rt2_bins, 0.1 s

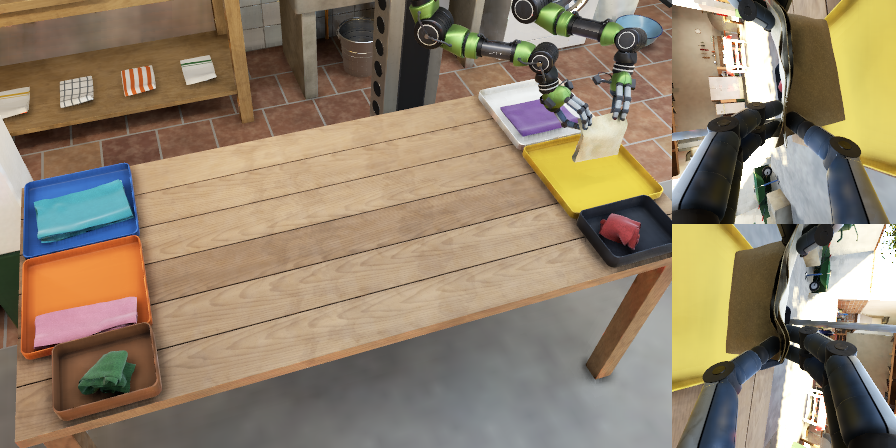R 646 167 201, 83 38 -41, 37 17 91, 0, tips 0 -11 145, 12 6 147, -12 5 147. L 658 286 201, 73 -55 -41, -33 24 -91, 1, tips 0 9 146, 12 -9 148, -12 -8 147. Base. Camera 1684 -1109 1393, -61 27 -74, 41 91 0

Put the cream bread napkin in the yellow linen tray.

0 131 128 126 127 129 128 255 128 128 128 128 128 128 128 128 128 131 127 126 128 129 128 255 128 128 128 128 128 128 128 128 128 128 128 128
